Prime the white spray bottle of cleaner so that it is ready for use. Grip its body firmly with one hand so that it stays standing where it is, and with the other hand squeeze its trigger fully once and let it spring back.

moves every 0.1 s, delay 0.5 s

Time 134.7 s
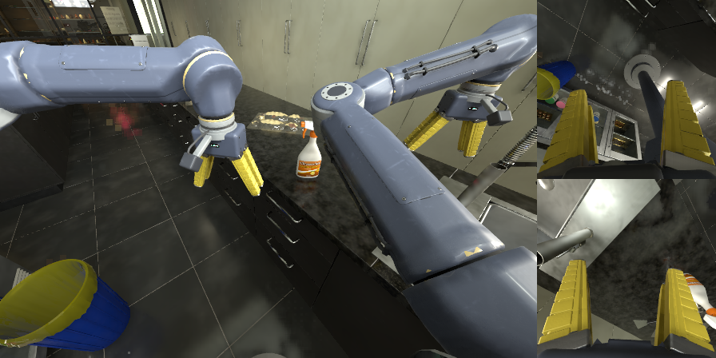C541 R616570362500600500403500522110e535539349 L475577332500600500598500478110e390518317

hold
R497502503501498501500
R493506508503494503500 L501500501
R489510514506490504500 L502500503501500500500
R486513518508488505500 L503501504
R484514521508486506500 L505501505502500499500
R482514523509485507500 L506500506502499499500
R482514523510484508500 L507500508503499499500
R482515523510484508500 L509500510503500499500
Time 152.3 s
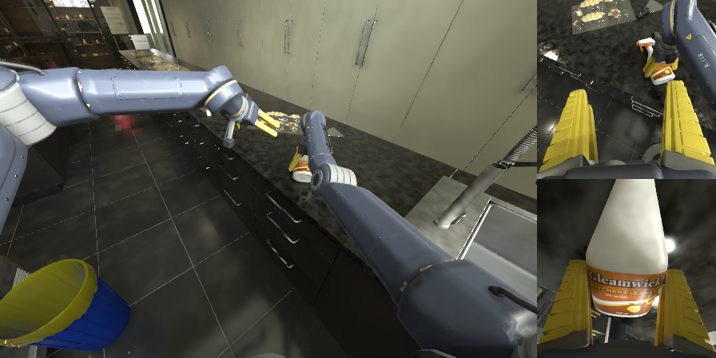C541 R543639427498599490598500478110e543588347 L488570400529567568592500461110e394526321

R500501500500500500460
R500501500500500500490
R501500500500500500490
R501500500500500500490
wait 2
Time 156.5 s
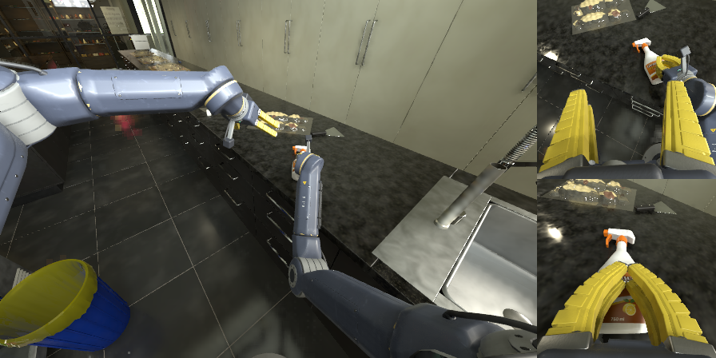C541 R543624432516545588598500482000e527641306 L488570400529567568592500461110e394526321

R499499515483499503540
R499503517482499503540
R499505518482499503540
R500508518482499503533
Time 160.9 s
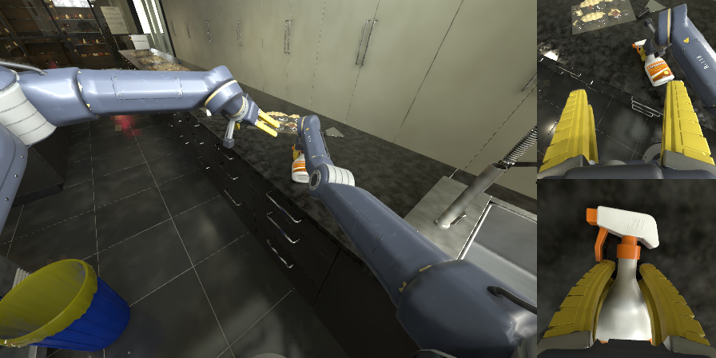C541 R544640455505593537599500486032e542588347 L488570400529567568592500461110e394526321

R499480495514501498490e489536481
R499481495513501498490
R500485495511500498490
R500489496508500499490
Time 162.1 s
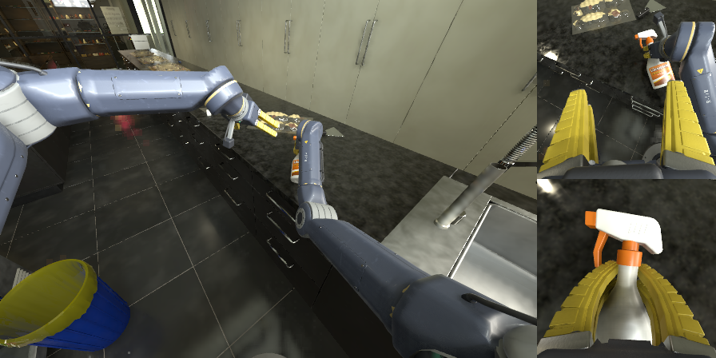C541 R543628452509577564599500486019e533613334 L488570400529567568592500461110e394526321

Re527503503
Re527501503
Re527499503
Re526498503
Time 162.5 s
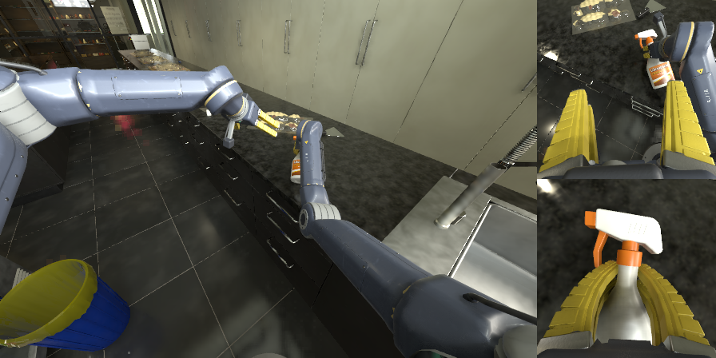C541 R543628452510577564599500485019e538614334 L488570400529567568592500461110e394526321

Re526497503
R499496498502499500500 L499502500498499499500
R499490496506499499500 L497505500495497496500
R498484492510499498500 L496508500492496494500
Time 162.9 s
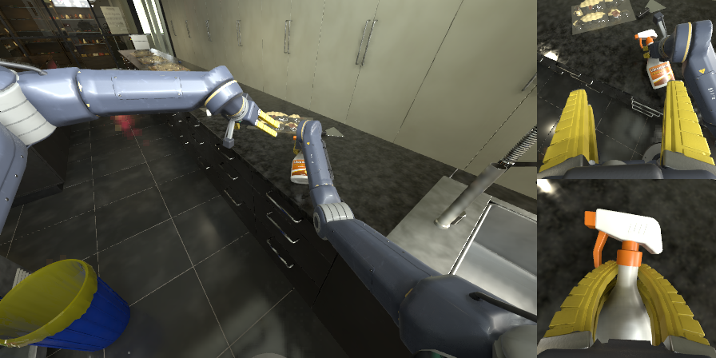C541 R543628452510577563599500485019e549615335 L488570400529567568592500461110e394526321

R499480489514500498500 L496511500490495492500
R498477486516500497500 L496513501489493491500
R498475483517500497500 L495514501488493490500
R497475481518500497500 L496514500487493490500
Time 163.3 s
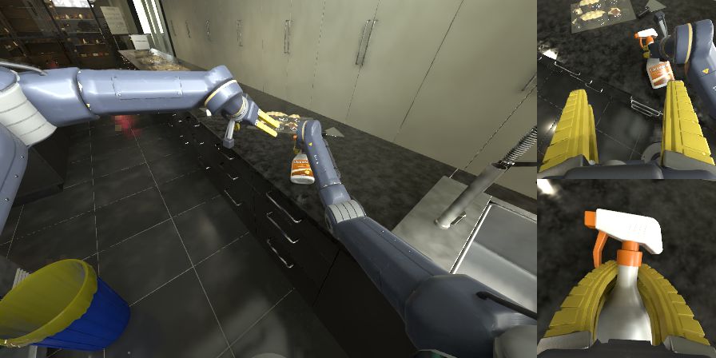C541 R543626451509574566599500486019e556616335 L488571400530569566593496462110e393527321

R498477480518500497500 L496514500487493490500
R498478479518500496500 L498513500487493490500
R497480478518500496500 L499514500487493490500
R500501502500500500490 L502497502504502503500
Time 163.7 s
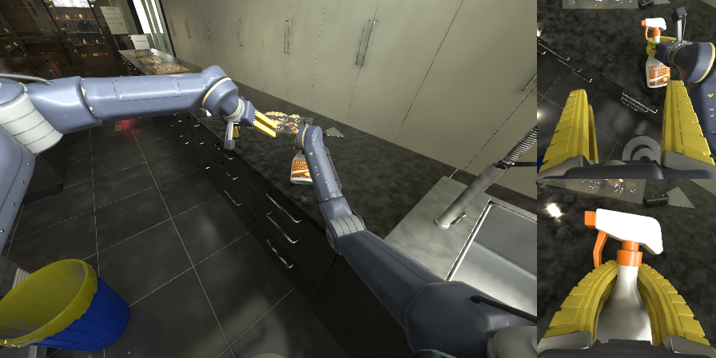C541 R542617446512557581599500486018e557627327 L486576400533574558594479473110e392532322

R500497500501500500490
R500498500501500500490 L502492499
R500501501500500500490
R500502500500500500490
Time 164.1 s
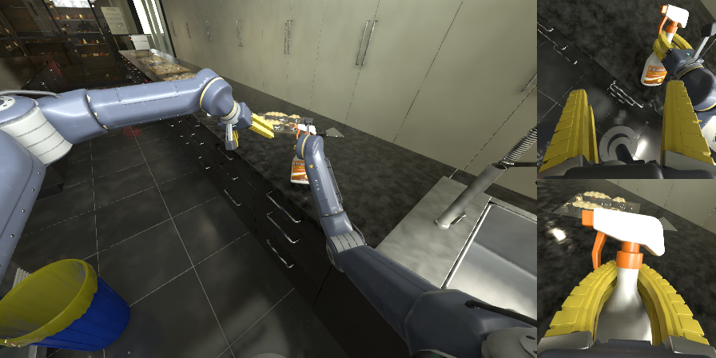C541 R542611442513545588599500486015e557633322 L485582401539579547592461488110e392539323

R500501500499500500508 L500501501499500499500
R500502500495500500490 L498504500496497498500
R500501499491500501505 L496507500493495496500
R499501496487500501500 L496508499490493494500
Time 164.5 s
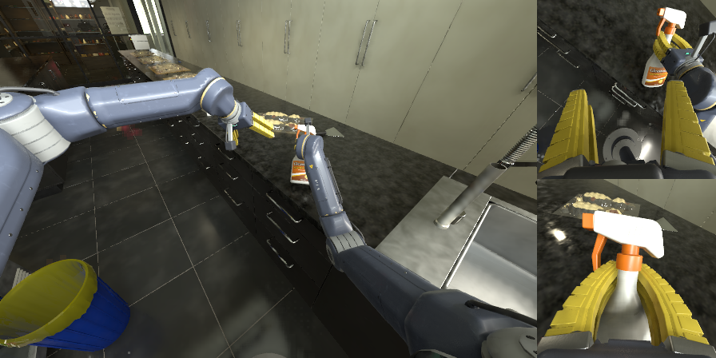C541 R542610442513543589599500485016e557633322 L485580401536577552593469482110e392536323

R499500495485500502497 L496510500488491492500
R499498493485500502496 L497511500487490491500
R500496491486500502500 L498512499486490491500
R498494489488500502500 L499510499486491491500
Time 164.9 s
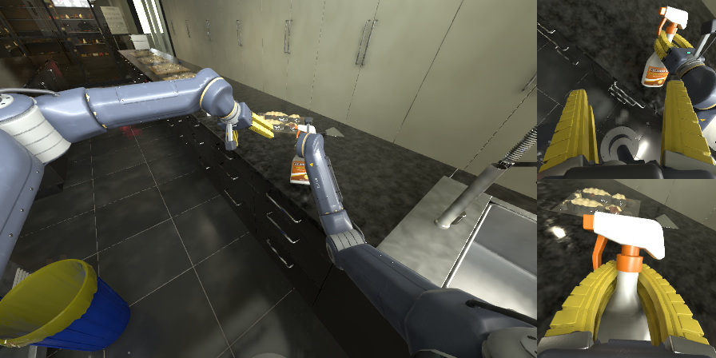C541 R542611441513550586599500485017e557631323 L485581400537579549593465487110e391537323

R498494488490500502500 L500511500487491491500
R498492486493500501500 L501511500487490491500
R499492487495500501500 L502511500487490492500
R498493489 L503510501486490492500
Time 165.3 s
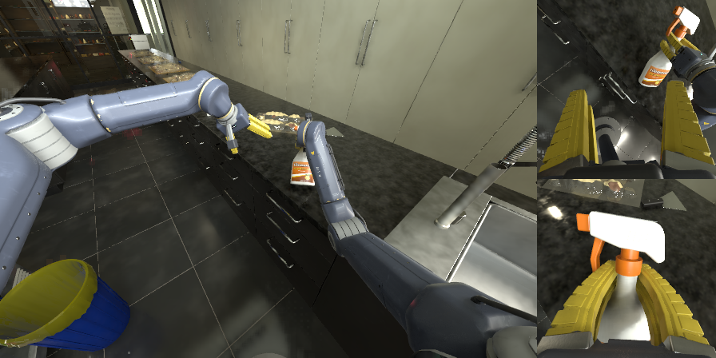C541 R542610439511566574599500485020e559623330 L483585400541582539588453507110e391542324

R499495492 L503510501486490491500
R500497494 L504510501487490491500
R500500501500500500500 L499498500502502502500
hold
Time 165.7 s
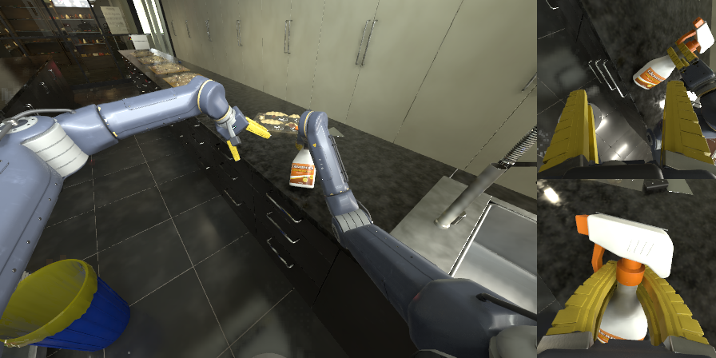C541 R541608433510573568599501485018e562619332 L484590400547584529579446529110e393547325

L498494499505503503500
hold
hold
L500501499497498498500
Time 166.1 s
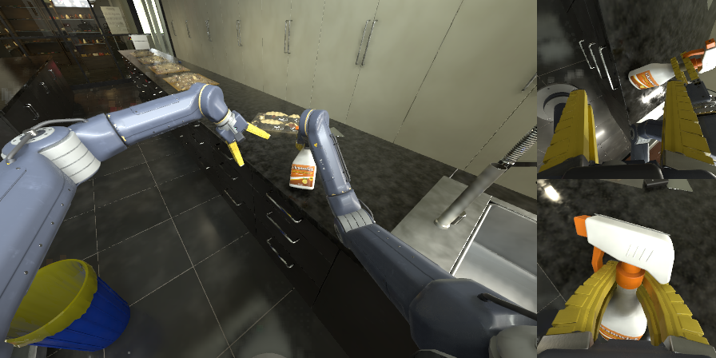C541 R541607431509573568599501485018e563620332 L485593401551583523572445543110e394551326

L499504500493495496500
L498507500490493494500
L499509500488492493500
L500509500486491493500
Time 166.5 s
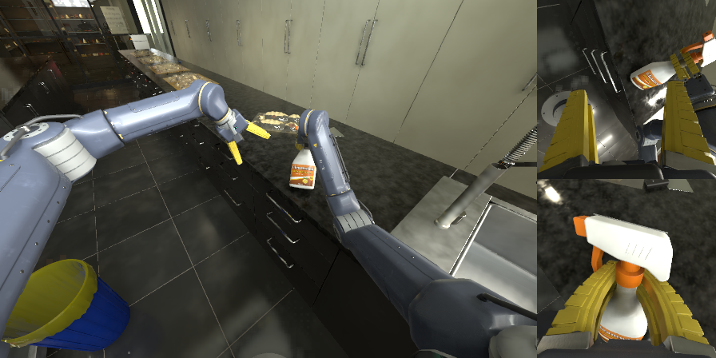C541 R540607432509573568599501485018e562620332 L484592401549584525574445538110e394550325

L502509500485491492500
L504509500486490492500
L504509501486490492500
L506508501486490492500
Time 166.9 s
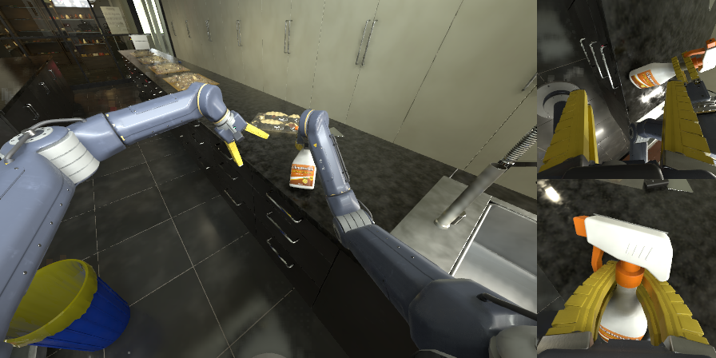C541 R540607432509573568599501485018e563620332 L483594401553582519566446552110e394553326

L507509502485490492500
L508509502485490492500
L509509502486490492500
L510509502486491492500
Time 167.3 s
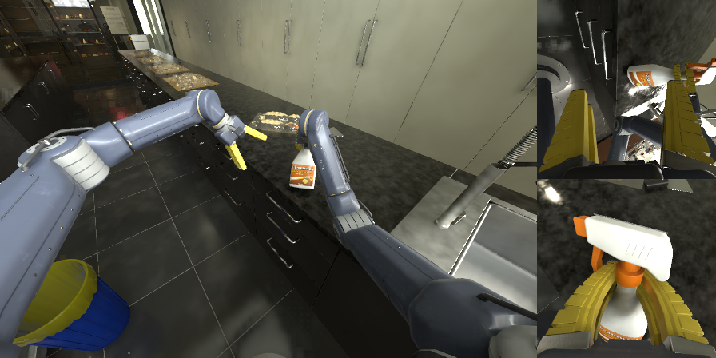C541 R540607432509573568599501485017e563620332 L485598401561579509551452571110e397558327

L511509503486490492500
L512508504486490492500
L513509504486490491500
L513509504486490491500
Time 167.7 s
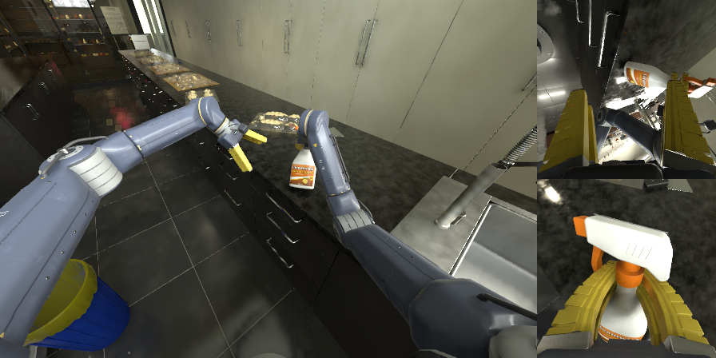C541 R540607432509573568599501485018e563620332 L488602402569573502535465587110e400564328

L513509504486490492500
L515507504486490492500
L515507504486490492500
L515508503486490492500
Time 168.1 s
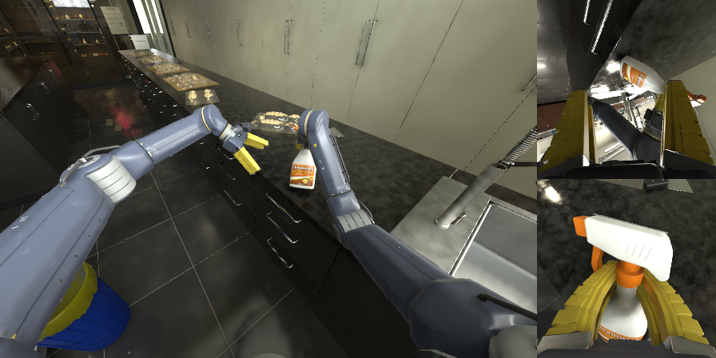C541 R540607432509573568599501485018e562620332 L493605403577564498518481596110e405571329

L515509503486490492500
L516509504486490492500
L516509504486490492500
L517509504486490491500
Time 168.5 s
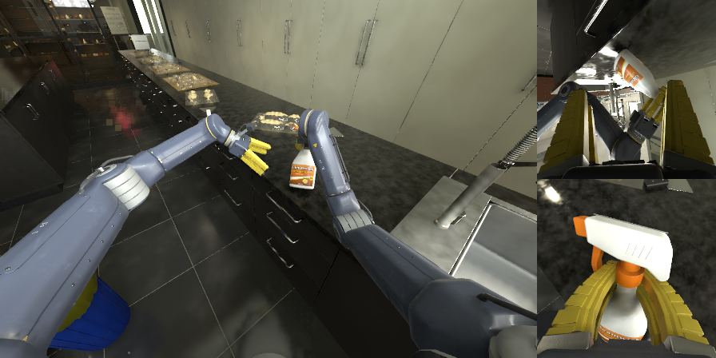C541 R540607432509573568599501485018e563620332 L499609405584554497503501600110e411578329

L515509503486490491500
L515509503485490492500
L515509503486490492500
L514509502487490493500
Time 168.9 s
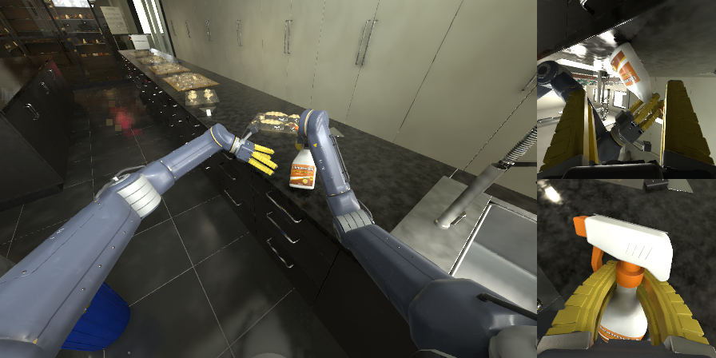C541 R540607432509573568599501485018e562620332 L506612406590544499490522597110e415585329

L512508501488491493500
L511507501492494495500
L510507501495496497500
L506504501
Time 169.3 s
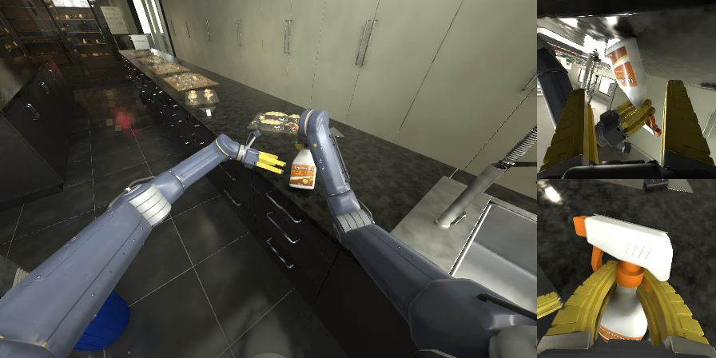C541 R540607432509573568599501485018e562620332 L512616408594533504481544588110e420592327

L501501500499499499500
hold
L500500500
L502500500
